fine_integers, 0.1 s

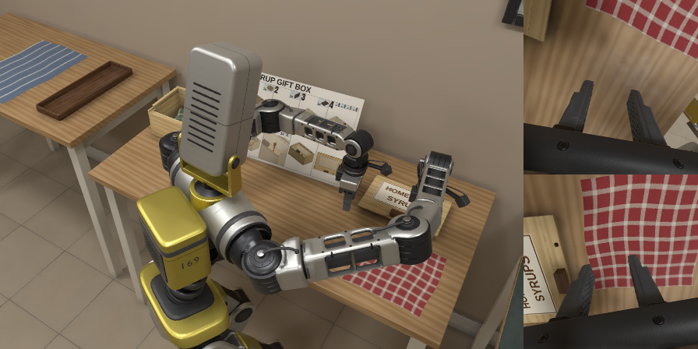R 555 -209 143, 0 0 -100, -82 -58 0, 40. L 443 -41 143, 0 0 -100, -82 -58 0, 40. Base. Camera -294 -760 1150, 39 63 -67, 85 -53 0
55538,-20855,14295,-27886,14467,-2,3999,44276,-4119,14291,27903,-14399,-27,4008,0,0,0

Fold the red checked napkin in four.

55537,-20855,14296,-27890,14469,-2,3999,44272,-4122,14293,27899,-14398,-24,4008,0,-1,-257
